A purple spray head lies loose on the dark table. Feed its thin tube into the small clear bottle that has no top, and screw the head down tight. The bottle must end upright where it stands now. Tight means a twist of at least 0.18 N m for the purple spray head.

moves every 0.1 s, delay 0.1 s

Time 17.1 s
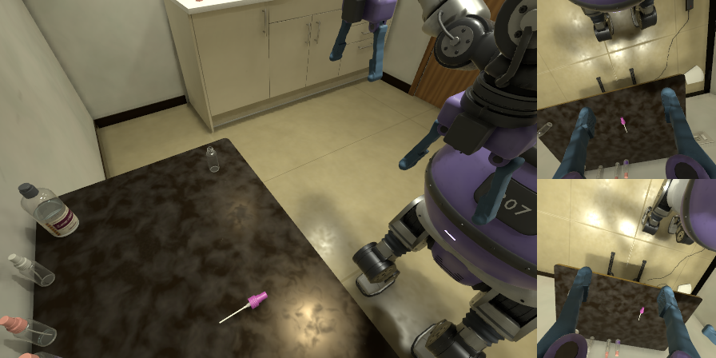C547 R545561387500600500551500414100e575511462 L561571312500600500551500414100e601534244

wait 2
R498499501499502500500
R494499502498505500500
R491498503496508499500
R488497504494510499500
R484497505493513499500
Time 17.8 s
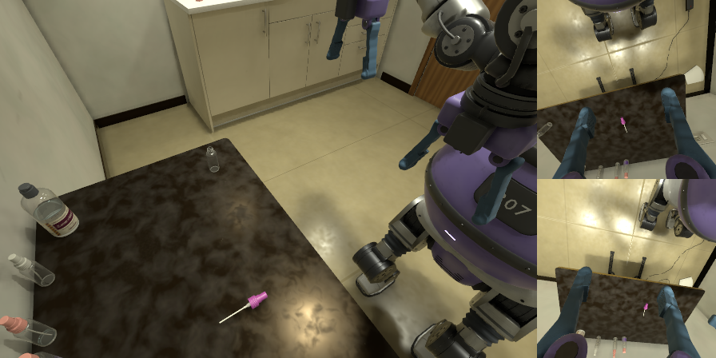C547 R542560388501600494541494409100e575515464 L561571312500600500551500414100e601534244

R481498507492516498500
R478499509491519497500
R475500511490521496500
R473502512490522495500e496524508
R471505512489523494500e493530508
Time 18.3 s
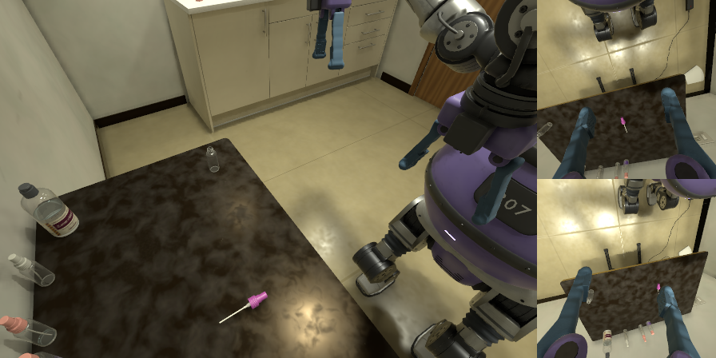C547 R529559393503597476504475403100e574526468 L561571312500600500551500414100e601534244

R468509513489525492500e492529506
R467513513490526490500e489529503
R466517511491525488500e486531501
R465521509492525487500e484528498
R465525506493525485500e482528496
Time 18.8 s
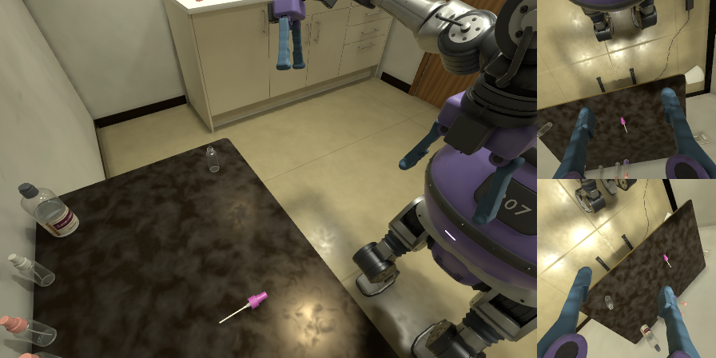C547 R510567399507589456453464420100e567542469 L561571312500600500551500414100e601534244

R466528502494524484500e478526492
R466530498497524484500e476524488
R466532495500523483500e474520485 Le501500500
R467532492501522483500e472516483
R467530490504521484500e471510479
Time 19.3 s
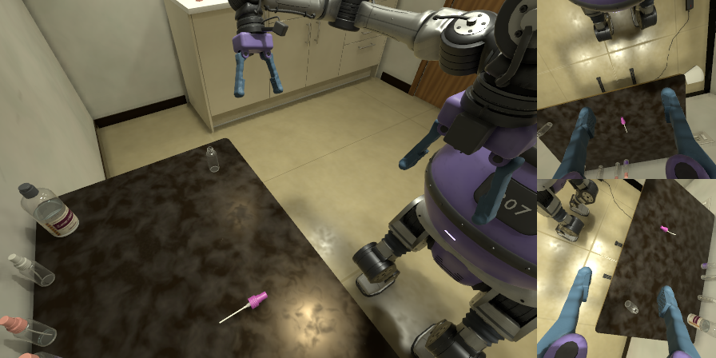C547 R491584397513584448415483451100e554554461 L561571312500600500551500414100e601534244

R469528489507520485500e473506478
R470523489509520487500e473500476
R471519491510520489500e475496476
R471513494512520492500e477491476
R472508497514519494500e479486475 Le500500500
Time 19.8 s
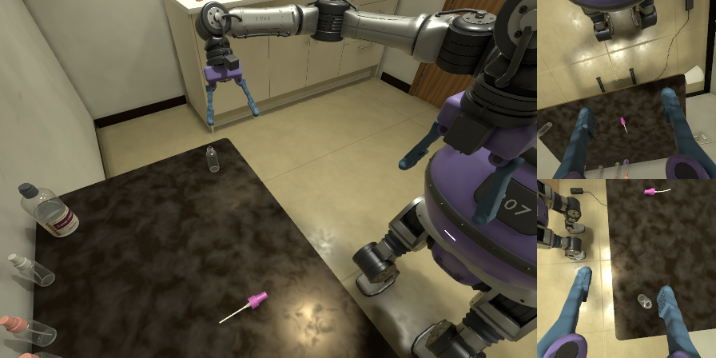C547 R477595391516588456402509482100e542555449 L561571312500600500551500414100e601534245

R475503500514518495500e483484476
R480499503514517497500e487482480
R484496506513515499500e491482485
R485493509513514500500e493484486
R486490511512513500500e494483486
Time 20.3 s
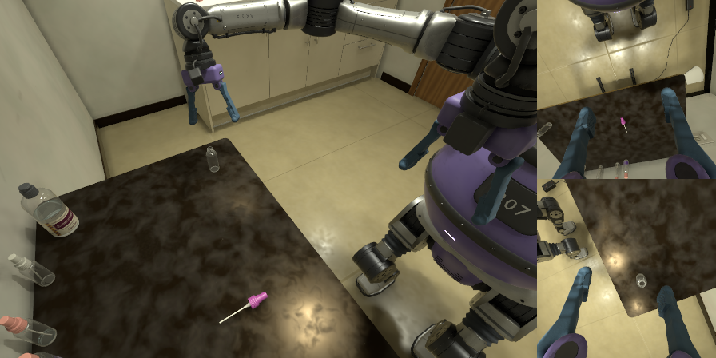C547 R464595393510597478403515521100e533544435 L561571312500600500551500414100e601534244

R487488511511512501500e496481487
R488487512511512502500e498482489
R489486512510511503500e497485490
R491487511508509503500e499487493
R493488510506507503500e499489495
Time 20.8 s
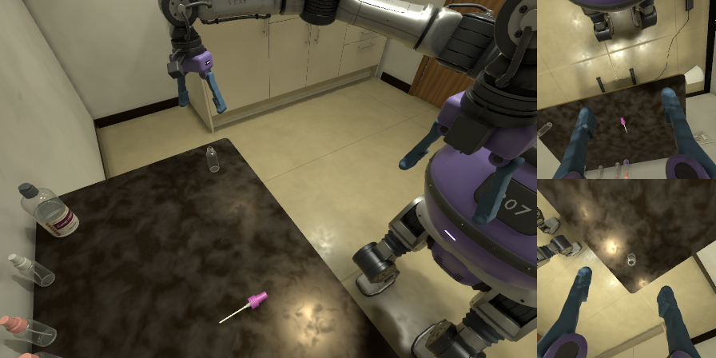C547 R458588399503600495410505543100e531536429 L561571312500600500551500414100e601534245

R494490508505506502500e500492495
R496493506504505502500e500494497
R498496504
hold
R500499500500500500500
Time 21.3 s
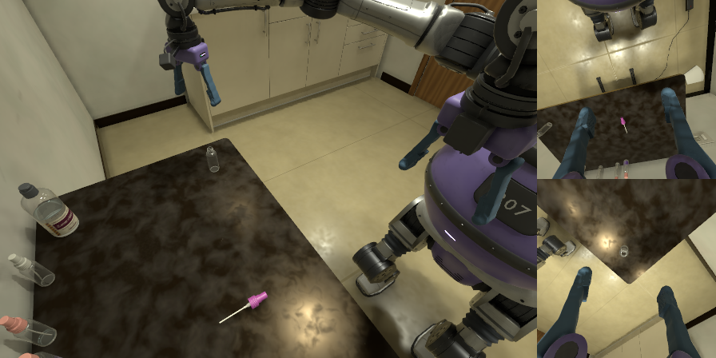C547 R456584402500600500413500549100e531533428 L561571312500600500551500414100e601534245

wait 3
R500503500 L500503500
R500510500e500509499 L500509500e500509500
R500517500e500517499 L500517500e500517500
R499522500e500522499 L500523500e500522500
R499526500e499524500 L500526500e500524499
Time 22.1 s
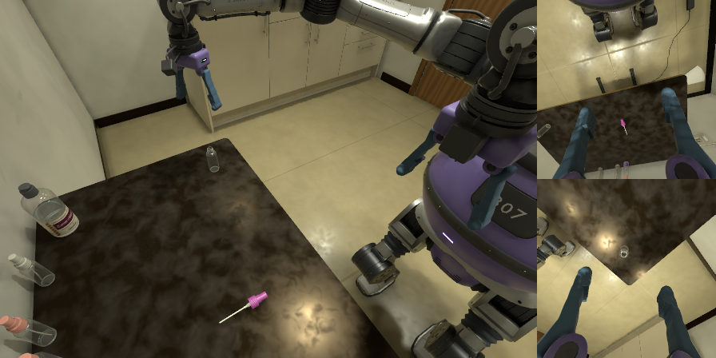C547 R456590402500600500413500549100e531539428 L561576312500600500551500414100e601541244

R500526500e500524501 L500525500e500524499
R500523500e500522501 L500523500e500522500
R500522500e500521500 L500522500e500522500
R500521500e500521500 L500521500e500522500
R500520500e500521500 L500520500e500521500
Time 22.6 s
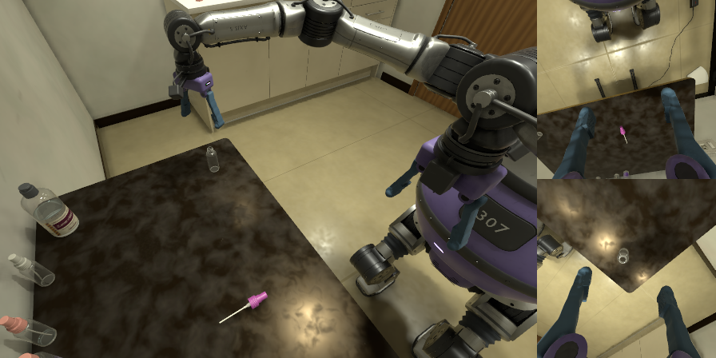C547 R456603402500600500413500549100e531552428 L561590312500600500551500414100e601553244

R500521500e500521500 L500521500e500521500
R500520500e500521500 L500520500e500520500
R500515500e500518499 L500515500e500517501
R500507500e500511499 L500507500e500510501
hold
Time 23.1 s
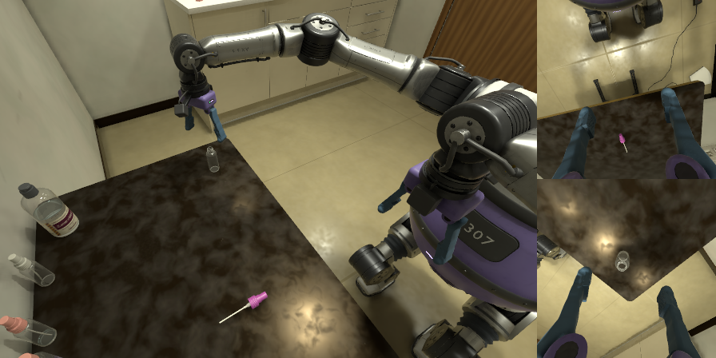C547 R455613402500600500413500549100e531562428 L561600312500600500551500414100e601563245

hold
L500501500
hold
R500501500500500500460
R501505498500500500460
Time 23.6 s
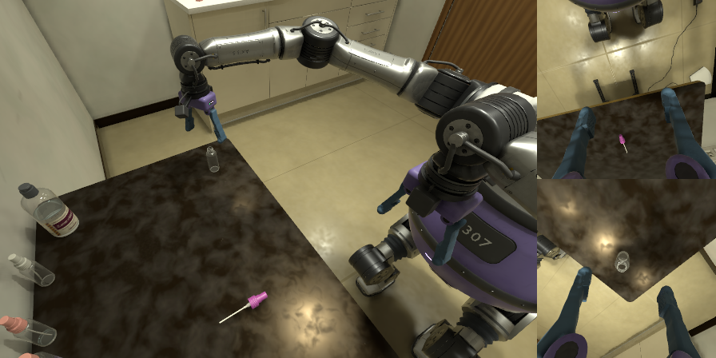C547 R455613402500600500413500549100e531561428 L561600312500600500551500414100e601563245

R503512495500500500460
R503521493500500500460
R503528493500500500478
R502530495
R501528498
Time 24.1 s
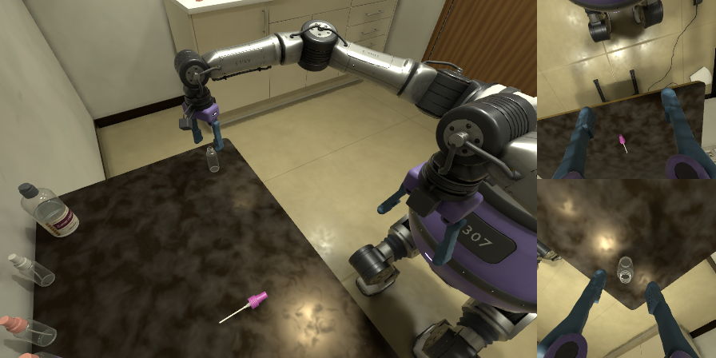C547 R457621399500600500413500549058e531564429 L561600312500600500551500414100e601563245

R500522499
R500515500
R500508500
hold
hold
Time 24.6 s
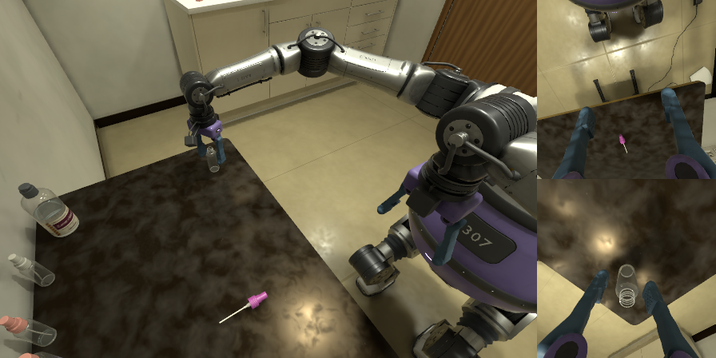C547 R457632399500600500413500549054e530568429 L561600312500600500551500414100e601563244

R500500500500500500460
R500500500500500500460
R500500500500500500460
R500500500500500500463
hold
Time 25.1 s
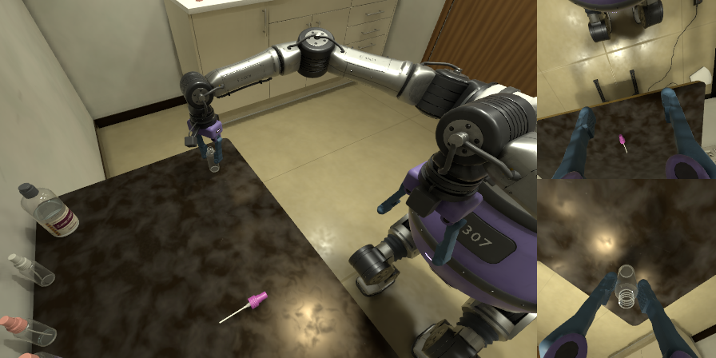C547 R457632399500600500413500549029e530568429 L561600312500600500551500414100e601563244

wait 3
Le501497500
Le506482499
Le511468499
Le513464501
Le513465504
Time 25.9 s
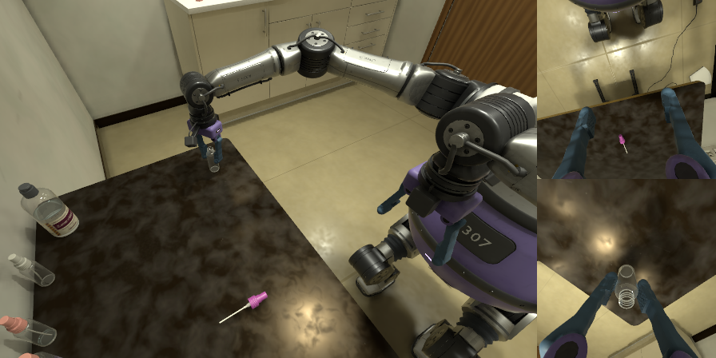C547 R457632399500600500413500549029e530568429 L561600312500600500551500414100e605551245

Le513467507
Le514468509
R500498500 L498501501502499500460e510479507
R501495499 L495503503505495500500e501498499
R504492494 L490507506510491499500
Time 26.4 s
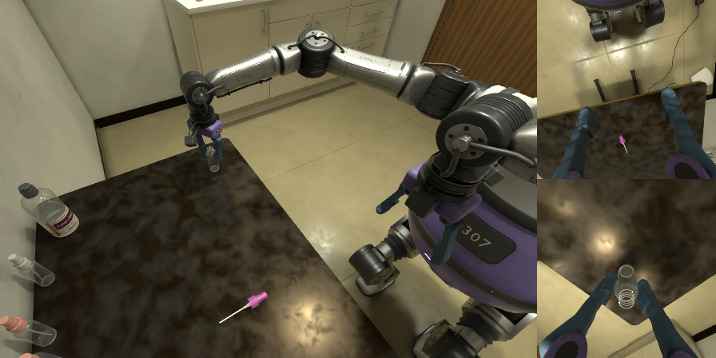C547 R457631399500600500413500549029e531568430 L560600313500600503553503415097e610539248

R508490486 L482511511515486499500
R514492477 L478513514519481498500
R520495468 L475514515522479498500
R524498462e501493499 L474515516523478499500
R526500459e500491496 L473515516523477499500
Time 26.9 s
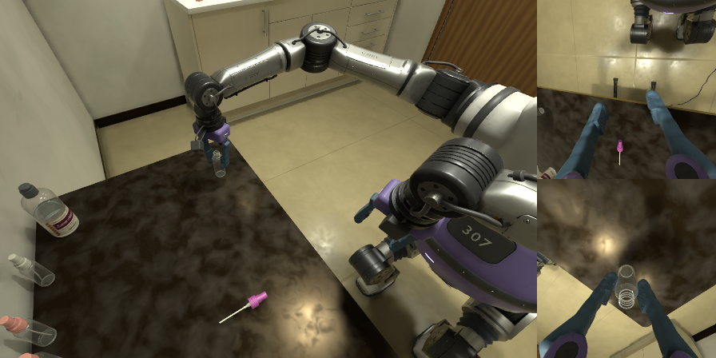C547 R466628385499600500413499549029e532565431 L548607320494593537578527444060e606553241

R527501458 L473514516523477499500
R526500458 L473514516523478499500e499528488
R526500457 L473515516524478499500e499528490
R526501457 L472515515524477499500
R525501459 L472514515523477498500
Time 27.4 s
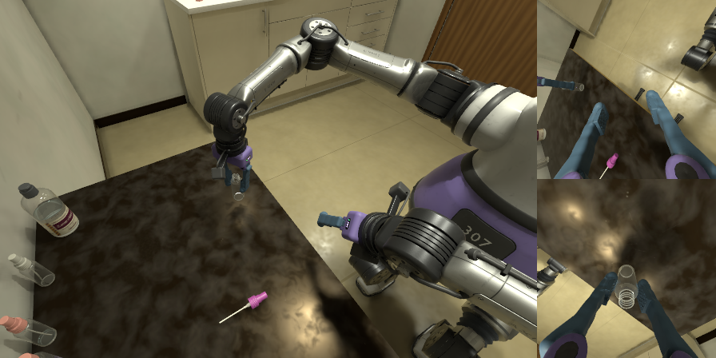C547 R482628362500600500413499549029e530561425 L532615327472569567592539497060e605568236

R524502463 L472513514523478499500
R520505469 L473513514523478499500
R514508478e496498487 L473514514523477499500
R507508488e498498492 L472514515523477499500
R503507496 L472513514524477499500e484493529
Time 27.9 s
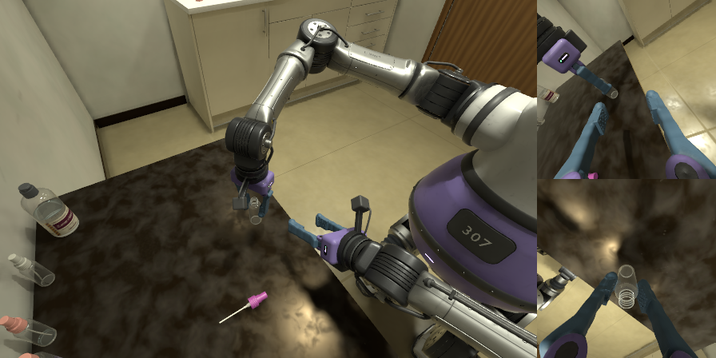C547 R492631348500600500413500549029e528560417 L517623335443539572582527550060e601577240

R501505499 L473513512523478499500
L473513510521478499500
L478511509518482499500
L485509507513487499500
R500500500 L491505504507492500500
